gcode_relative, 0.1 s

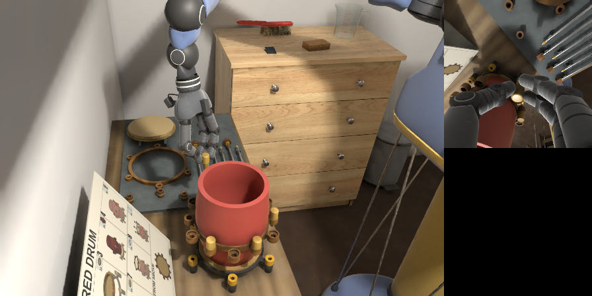R 682 -205 200, -12 23 -97, -73 -68 -7, 8, tips 0 -15 175, 15 10 176, -15 19 179. Base. Camera 810 571 782, -19 -79 -58, -98 21 3

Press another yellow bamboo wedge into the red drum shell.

G91 G1 X1.2 Y19.7 Z-0.3 A0.0 B0.0 C0.0 S0.0
